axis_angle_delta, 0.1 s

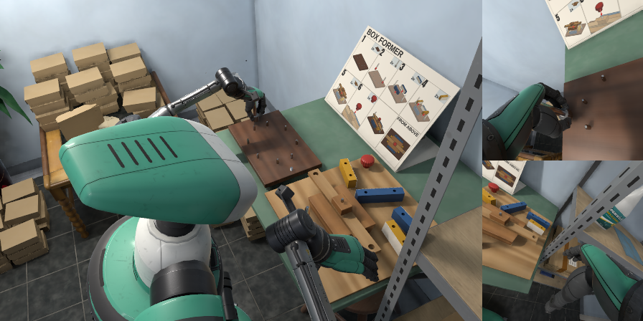R 380 -104 1005, 0 0 -100, 100 0 0, 96, tips 15 -12 123, 21 106 124, 4 106 125, -13 107 122, -28 104 102. L 369 615 846, -2 0 -100, -82 -57 1, 16, tips 16 -31 124, 24 -61 125, 6 -62 125, -10 -43 56, -22 -42 51. Base. Camera 165 -477 1743, 9 70 -71, 98 -20 -8

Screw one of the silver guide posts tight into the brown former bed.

right position: 0.1 0.0 0.0; index: 0.0 0.0 0.0; ring: 0.0 0.0 0.0
left position: -0.1 0.1 -0.1; rotation: -0.01 -0.01 -1.00 28.7; gripper: 0.1; thumb: -0.1 -2.0 -0.7; index: -0.2 0.8 -0.3; middle: 0.0 1.2 -0.5; ring: 0.0 0.0 -0.1; little: 0.0 0.0 0.0
base: 0.0 0.0 0.0
